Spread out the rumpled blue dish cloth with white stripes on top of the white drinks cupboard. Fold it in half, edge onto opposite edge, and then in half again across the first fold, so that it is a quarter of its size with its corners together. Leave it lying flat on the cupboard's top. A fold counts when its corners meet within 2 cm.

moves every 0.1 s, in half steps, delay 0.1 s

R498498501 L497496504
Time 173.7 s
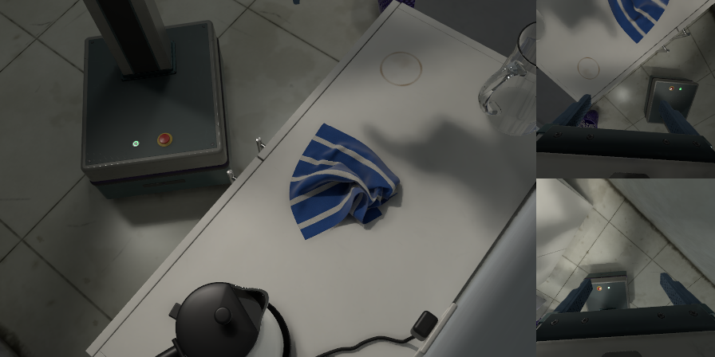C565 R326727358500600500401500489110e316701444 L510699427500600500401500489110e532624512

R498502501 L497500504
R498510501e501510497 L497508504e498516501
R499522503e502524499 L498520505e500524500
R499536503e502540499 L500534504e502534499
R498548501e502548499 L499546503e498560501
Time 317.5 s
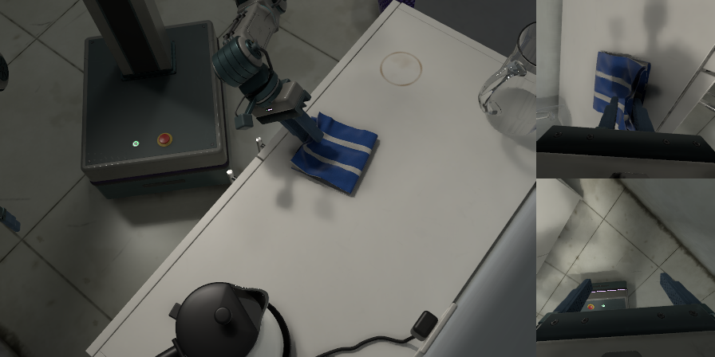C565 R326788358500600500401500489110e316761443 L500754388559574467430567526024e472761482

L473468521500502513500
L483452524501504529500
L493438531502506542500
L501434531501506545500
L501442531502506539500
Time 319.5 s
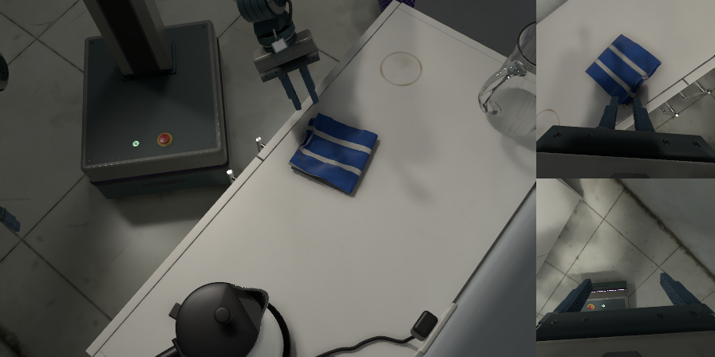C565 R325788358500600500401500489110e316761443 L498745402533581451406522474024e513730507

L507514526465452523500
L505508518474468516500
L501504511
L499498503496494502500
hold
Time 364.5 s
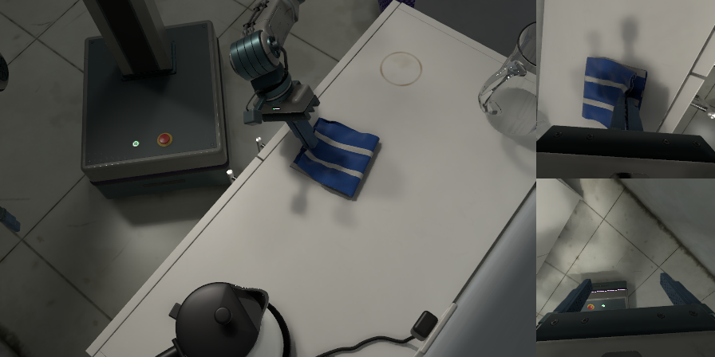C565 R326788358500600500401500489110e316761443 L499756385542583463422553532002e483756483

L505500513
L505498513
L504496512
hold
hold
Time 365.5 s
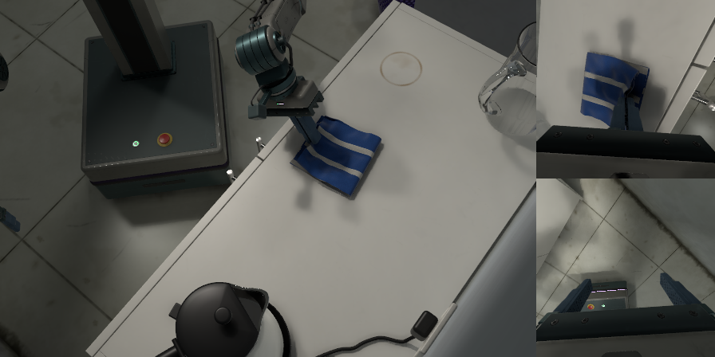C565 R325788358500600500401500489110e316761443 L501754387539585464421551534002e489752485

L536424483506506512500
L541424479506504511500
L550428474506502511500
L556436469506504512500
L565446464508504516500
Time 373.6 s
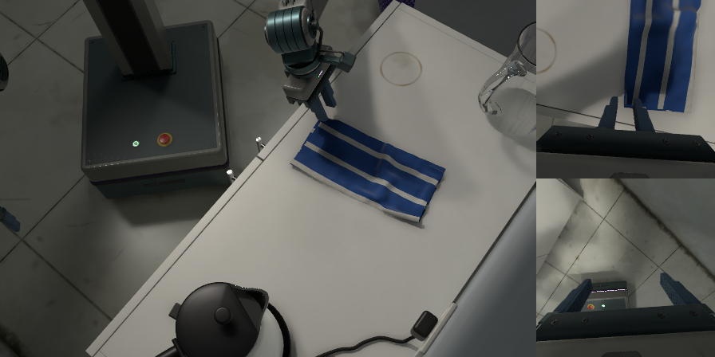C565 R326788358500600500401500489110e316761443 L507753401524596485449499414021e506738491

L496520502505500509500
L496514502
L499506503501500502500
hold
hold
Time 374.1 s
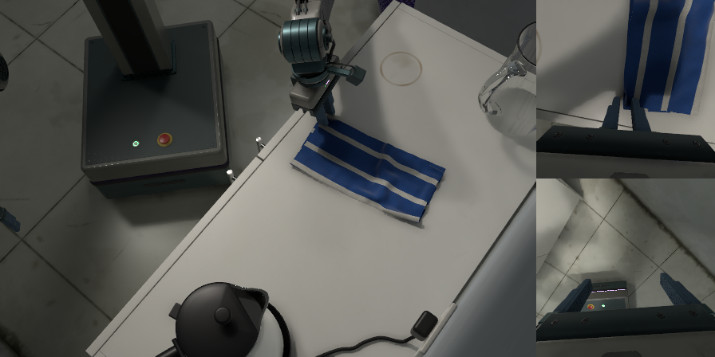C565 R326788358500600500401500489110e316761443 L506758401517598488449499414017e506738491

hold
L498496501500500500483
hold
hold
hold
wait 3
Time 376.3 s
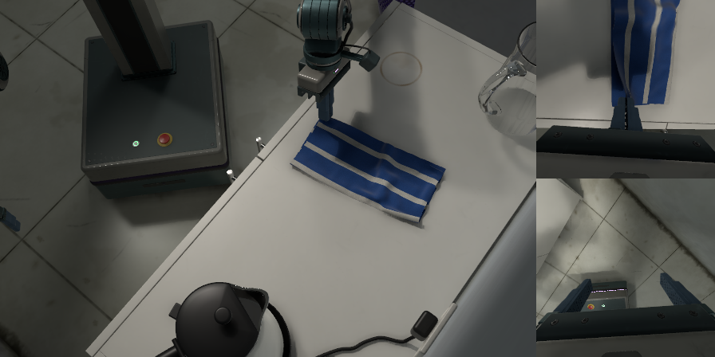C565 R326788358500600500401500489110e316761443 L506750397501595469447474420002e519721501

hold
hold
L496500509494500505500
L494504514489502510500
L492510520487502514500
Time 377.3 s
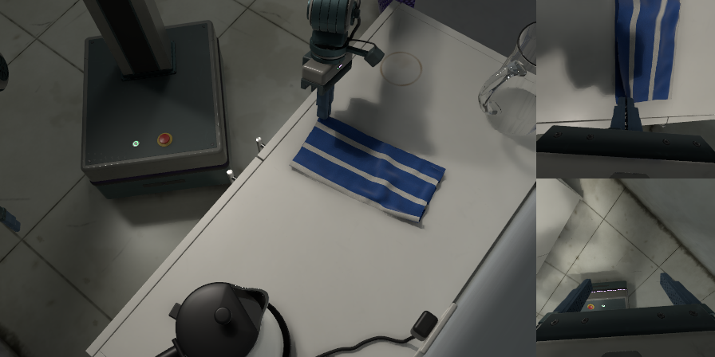C565 R326788358500600500401500489110e316761443 L505755401491591459449461424002e527702512

hold
L498502505
hold
hold
L499496503499500498525
L499496503
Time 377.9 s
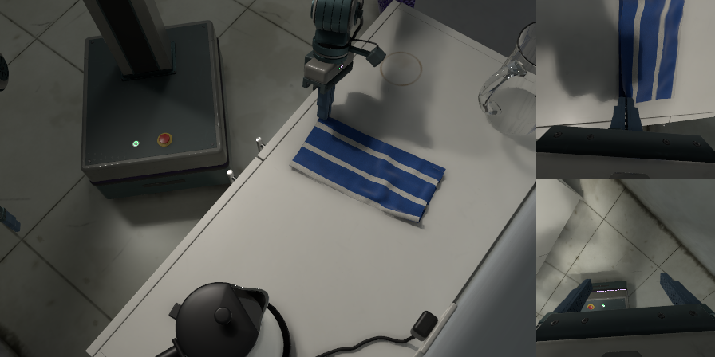C565 R326788358500600500401500489110e316761443 L505756401489590457449458425002e529697513

hold
hold
hold
hold
hold
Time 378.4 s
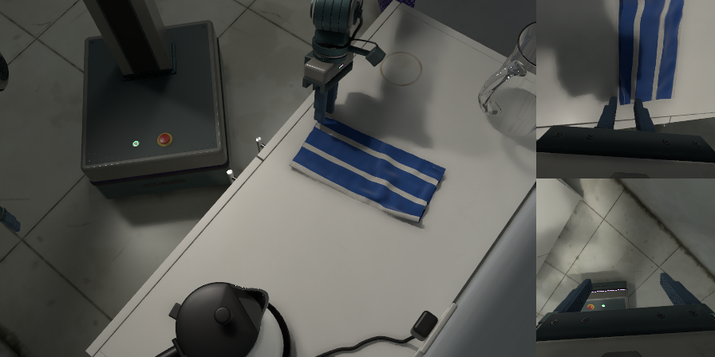C565 R326788358500600500401500489110e316761443 L505756401489590457449458425027e529697513

hold
L499494503502500499500
L500486504506498490500
L505474504513496477500
L506468503516492467500
L511468499518488461500
L512470496519486459500
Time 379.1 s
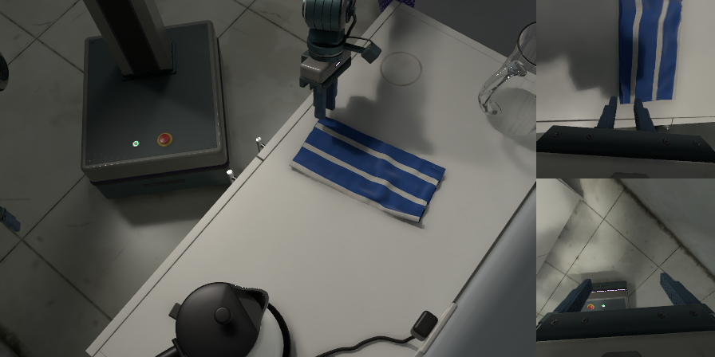C565 R326788358500600500401500489110e316761443 L506753402499593462446468422027e526706511

L510472497518486461500
L505478497515490472500
hold
hold
hold
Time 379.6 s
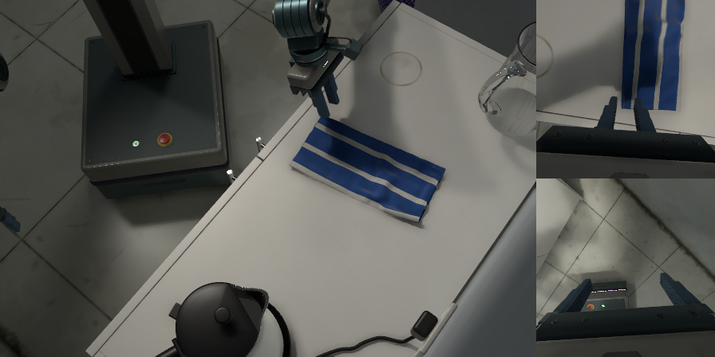C565 R326788358500600500401500489110e316761443 L508749401523594474447489416027e514729498

L499496503
hold
L492500493503500501527
L481510476510502506500
L471518461516504510500
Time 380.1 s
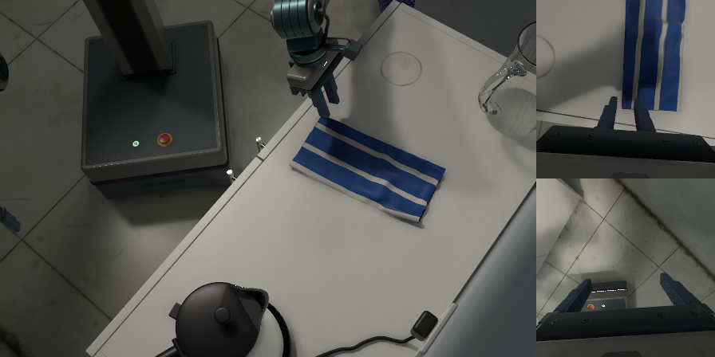C565 R326788358500600500401500489110e316761443 L508749401524594474448490415027e513730497

L466526452522506511500
L470526459520506512500
L478528475514504510500
L490524494508502507500
L498518505
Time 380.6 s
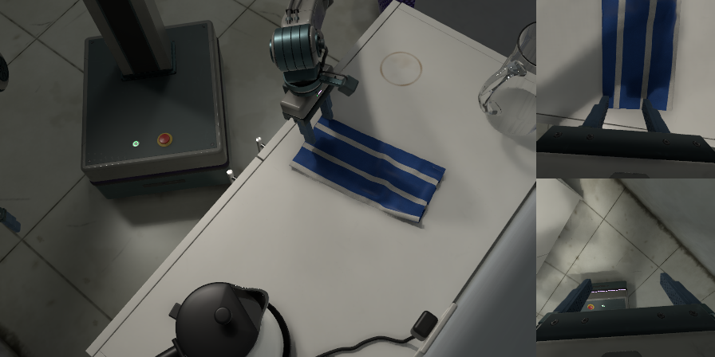C565 R326788358500600500401500489110e316761443 L502754392515598486445497416054e499743480

L504512512503500501500
L504510512
L504510512
L502510508
L501508506502500499500
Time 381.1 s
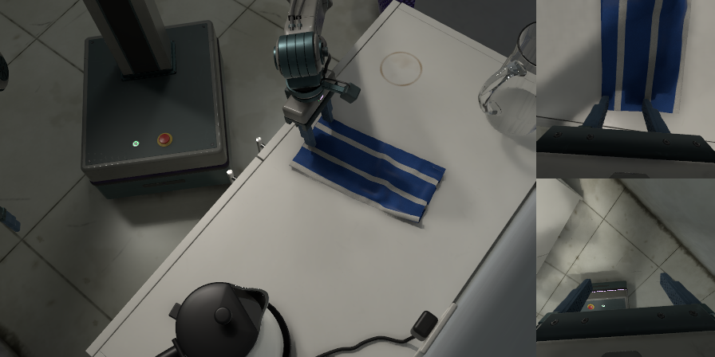C565 R325788358500600500401500489110e316761444 L503758394514598488445498416054e499744481

L500504504
hold
hold
L496502505
L492500506
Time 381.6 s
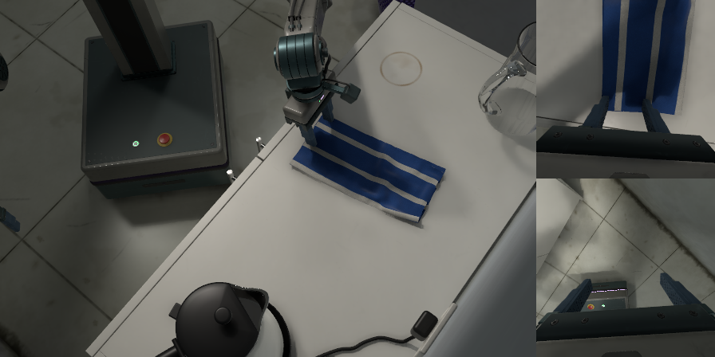C565 R325788358500600500401500489110e316761443 L503759394514598489445499416053e498744482

L487500509
L485500510
L485498510
L486492507497500499500
L489476506495500498500
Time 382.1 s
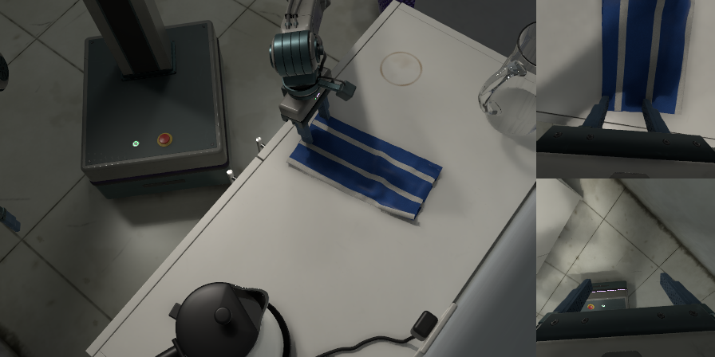C565 R326788358500600500401500489110e316761443 L501758396514598489445499416053e498744482

L498460501494502497500
L512450489495516498500
L528452476495532498500
L546458463497552499500
L556462453498566501500
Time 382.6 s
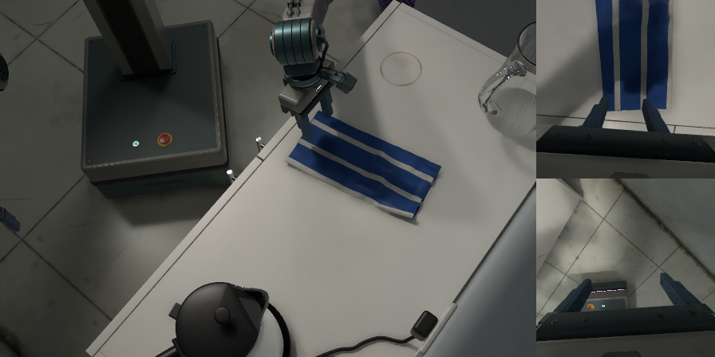C565 R325788358500600500401500489110e316761443 L503751394514598484436497423054e501741482

L564464449498574501500
L564464446498576501500
L567468447498576501500
L569474446500576500500
L575488445504574500500
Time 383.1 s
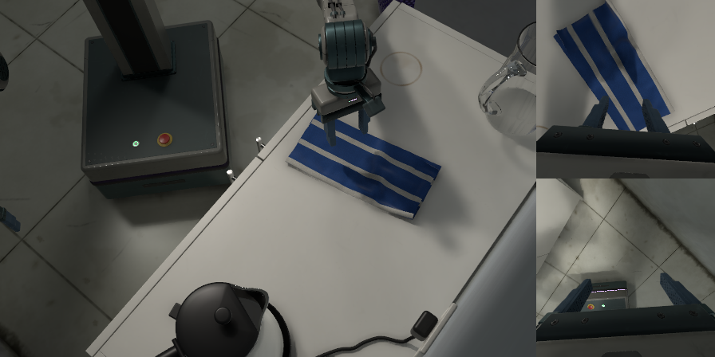C565 R326788358500600500401500489110e316761443 L517744382502598479406495467054e507732475

L580500445510572497500
L582510446514568497500
L582516446514568497500
L580518447514566497500
L578518450514562497500
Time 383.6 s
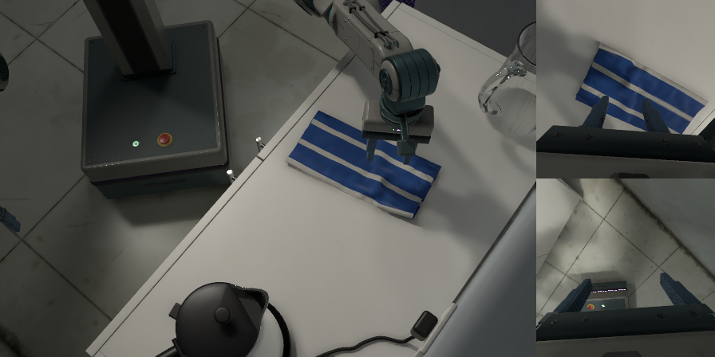C565 R326788358500600500401500489110e316761443 L535746370493599488402495518054e504724457

L565514460513552495500
L549510468509542495500
L527504483506526495500
L512500494503512496500
hold
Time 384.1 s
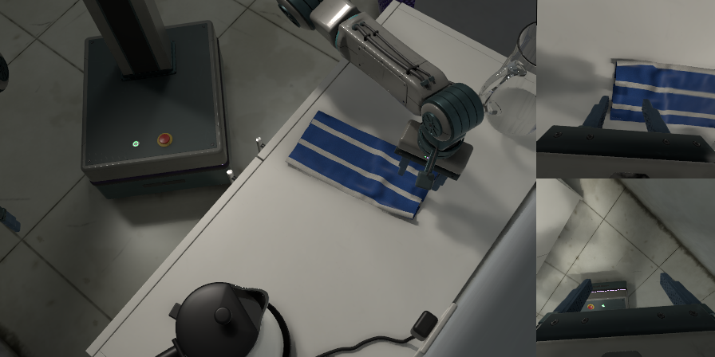C565 R326788358500600500401500489110e316761444 L546749362492600498412494548054e499709438

hold
hold
hold
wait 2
L496496505
hold
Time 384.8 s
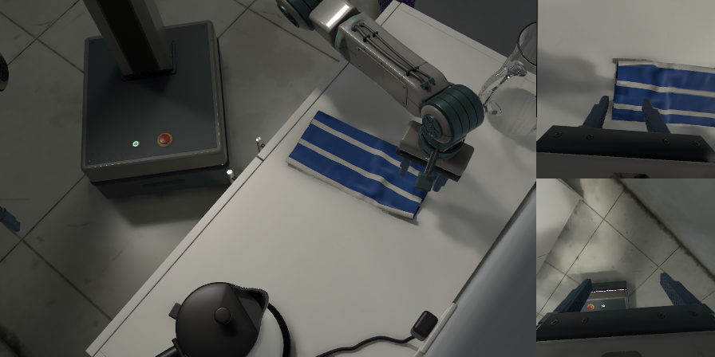C565 R325788358500600500401500489110e316761444 L547749362492600498413494548054e499709437

hold
hold
L498496501500500500477
hold
hold
hold
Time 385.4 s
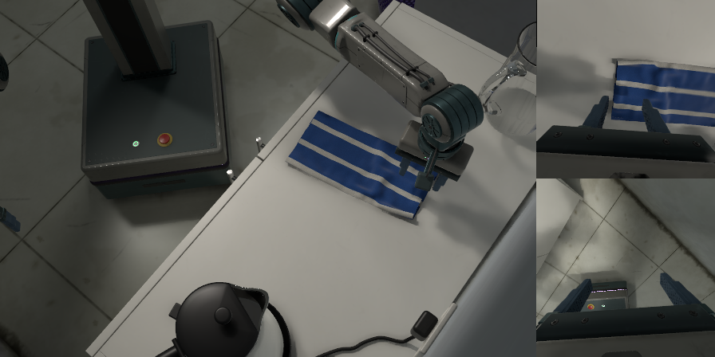C565 R326788358500600500401500489110e316761444 L546749362492600498413494548054e499709437

hold
hold
L499498503
L509512500503502501500
L519526497506502499500
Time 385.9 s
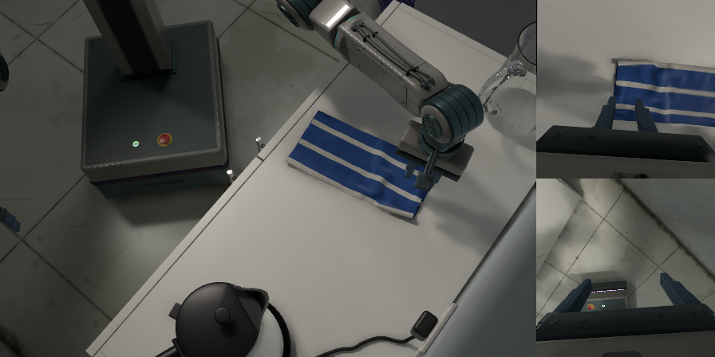C565 R326788358500600500401500489110e316761444 L546749362492600498413494548031e499709437

L519536497507502501500
L512538498
L505536502
L502530504
L499518503
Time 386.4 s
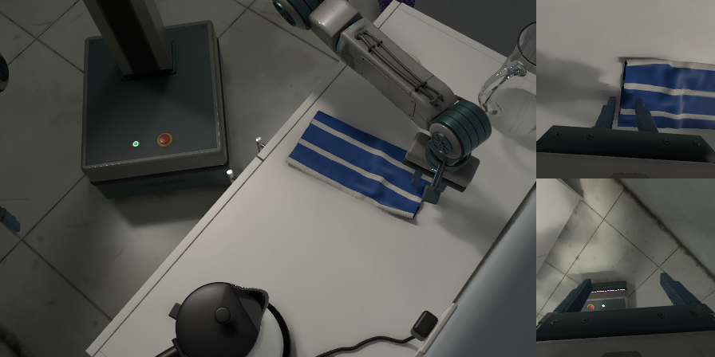C565 R326788358500600500401500489110e316761444 L550757361492600502413492549031e498701432

hold
hold
hold
hold
L495500503500500500470
hold
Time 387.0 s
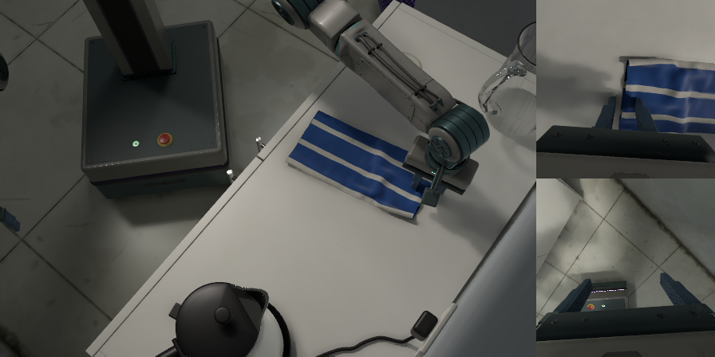C565 R325788358500600500401500489110e316761444 L550759362492600502413492549030e497701431

hold
hold
hold
hold
L497500504
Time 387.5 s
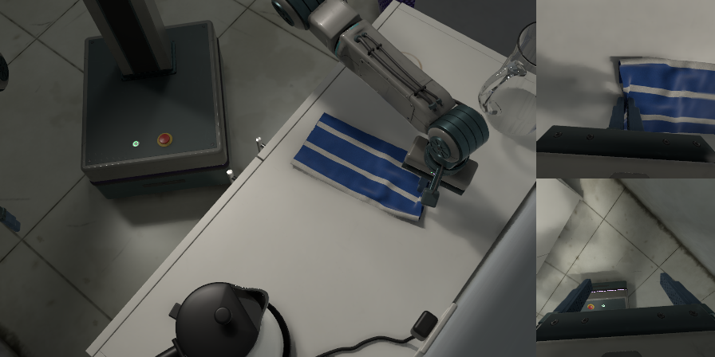C565 R326788358500600500401500489110e316761444 L550759361492600502413492549004e497701431

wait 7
L497494504499500498500
L494482505496500497500
L490468507494500497500
L485456510493500495500
L482452514492500493500
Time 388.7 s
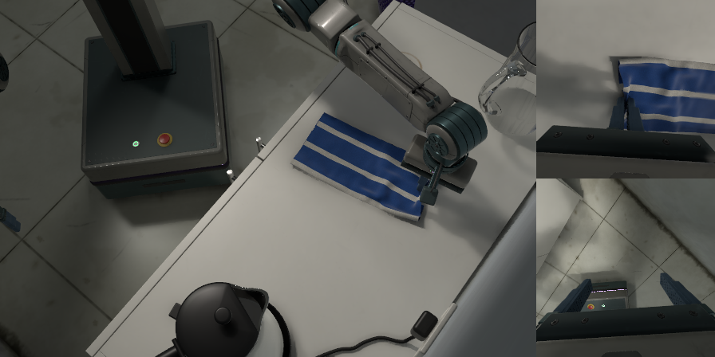C565 R326788358500600500401500489110e316761444 L549757362494600500413495549004e498708435

L478454514492500493500
L481464512
L488478506496500497500
hold
hold
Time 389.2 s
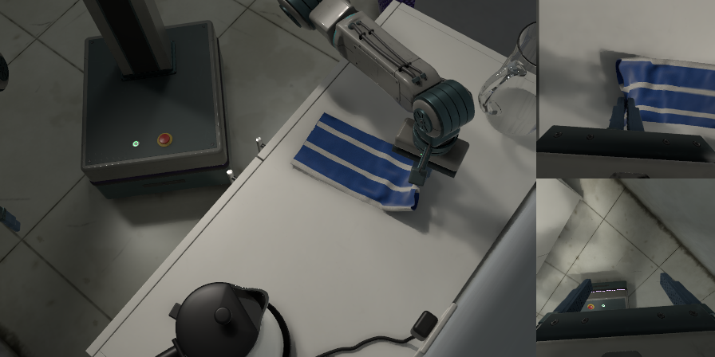C565 R326788358500600500401500489110e316761444 L546750364497600496413500549004e500714441

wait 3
L499494503
hold
hold
L489478508494500497500
L476460515489500492500
L463444524484502490500
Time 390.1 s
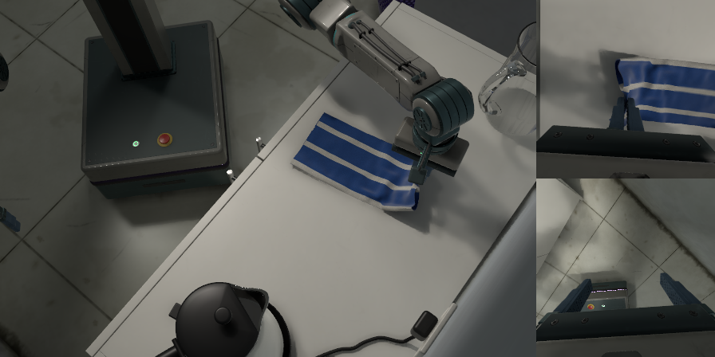C565 R326788358500600500401500489110e316761444 L546749364498600495413501549004e500714441

L455440530482502487500
L450440533483500484500
L442448537485498481500
L439456539485498476500
L434468539484498474500
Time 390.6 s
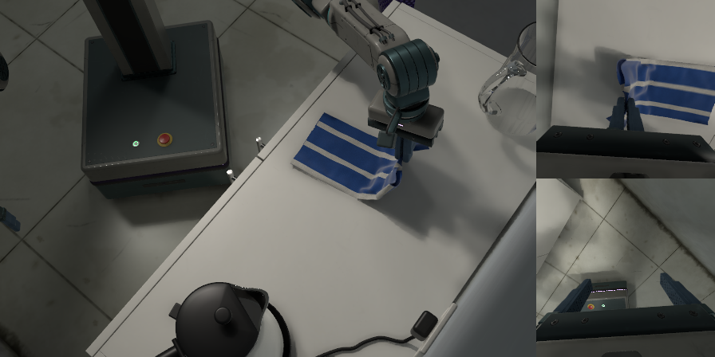C565 R326788358500600500401500489110e316761444 L537737369509598483414516548004e504723455

L434478541483498473500
L432486542483496473500
L432496542483496473500
L431506541483496473500
L434520539484496474500
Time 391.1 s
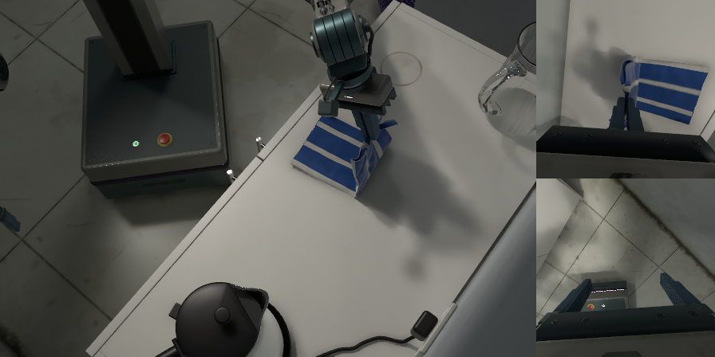C565 R326788358500600500401500489110e316761443 L524733378529592472418539543004e505732469

L436530538486496473500
L443538534486496478500
L449544531487498480500
L459544526488498486500
L470540520
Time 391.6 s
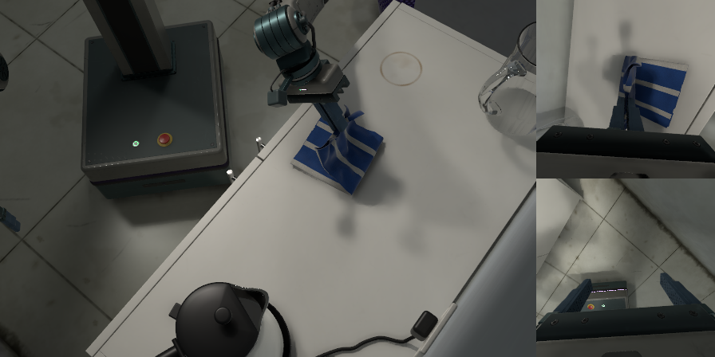C565 R326788358500600500401500489110e316761443 L511740385545581463426557536004e498744481

L482526514495500496500
hold
hold
hold
hold
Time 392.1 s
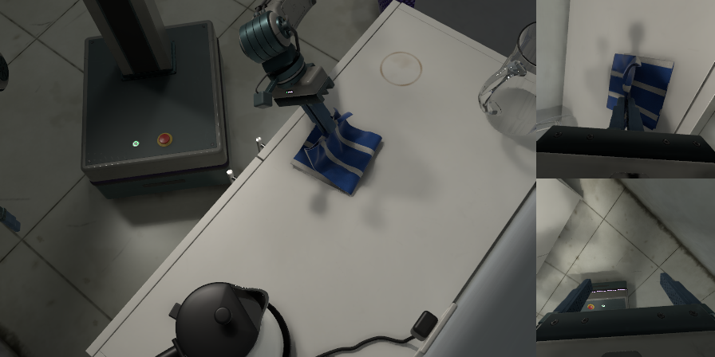C565 R326788358500600500401500489110e316761443 L507746388548578460428561534004e494749486

L493508504499498498500
L487520505497498495500
L481530507
L481530507496498493500
L484526508496498493500
L486522507
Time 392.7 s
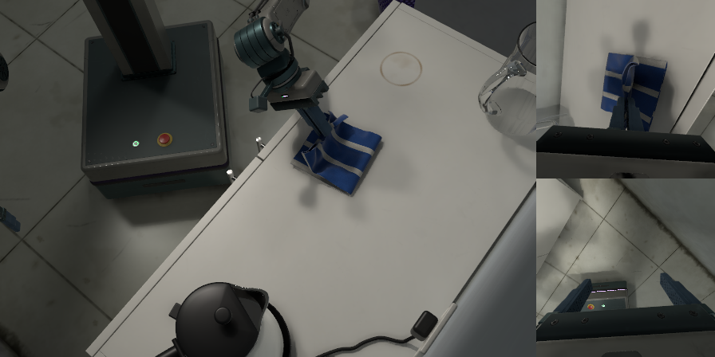C565 R326788358500600500401500489110e316761443 L505751388551576460430564532004e488754489

L488520506497500495500
L490518507497500495500
L491512505
hold
hold
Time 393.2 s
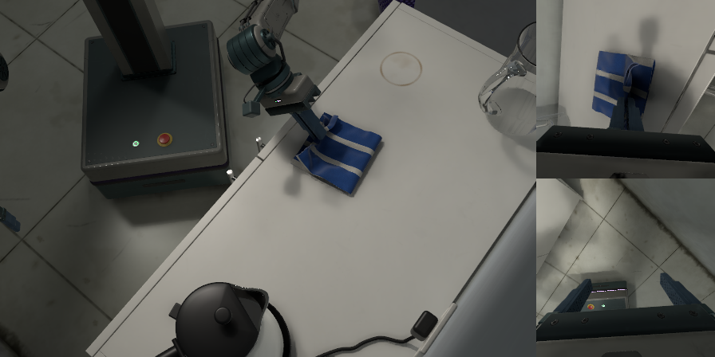C565 R326788358500600500401500489110e316761443 L503755389553574459432566530004e484757491

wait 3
L501496502500500500520
L501494502
L499492503
L498492501
L498492501
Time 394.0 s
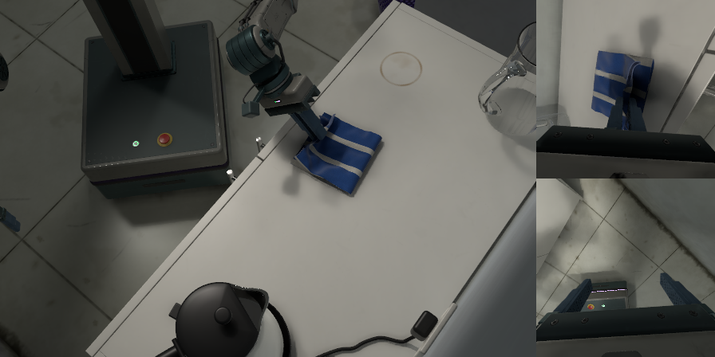C565 R326788358500600500401500489110e316761443 L503755389553574459432566530019e483757491

L496492502
L492488506
L485482510501500502500
L479474516501502506500
L476468515504502512500
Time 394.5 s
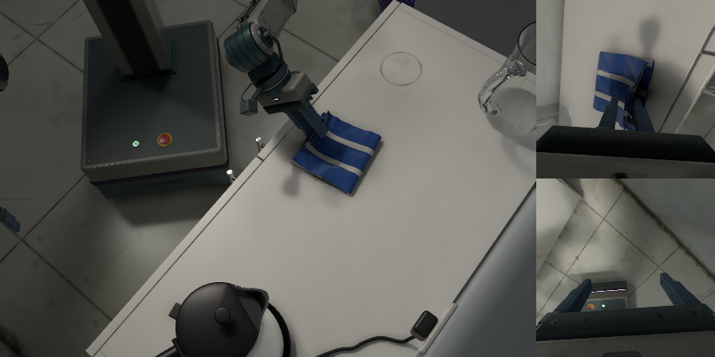C565 R326788358500600500401500489110e316761443 L502754390553574459432566531024e483757491

L479464516505502513500
L482466514506502515500
L488474511
hold
hold
